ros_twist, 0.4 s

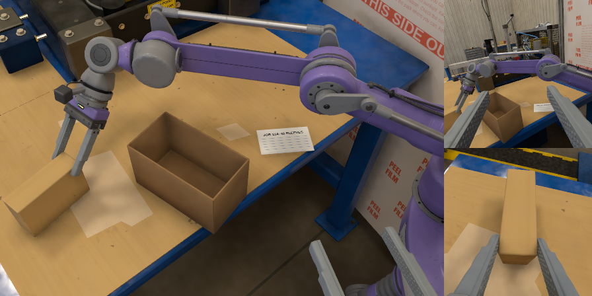R 802 -116 93, 37 56 -74, 83 -56 0, 50. L 309 162 356, 31 -95 -7, -95 -31 -7, 80. Camera 442 404 817, 5 -63 -78, -100 -8 0

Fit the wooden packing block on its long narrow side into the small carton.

right_twist: {linear: {x: -0.013, y: 0.007, z: 0.002}, angular: {x: -0.01, y: -0.02, z: -0.10}}
right_gripper: {position: 0.040}
left_twist: {linear: {x: 0.000, y: 0.000, z: 0.000}, angular: {x: 0.00, y: 0.00, z: 0.00}}
left_gripper: {position: 0.080}
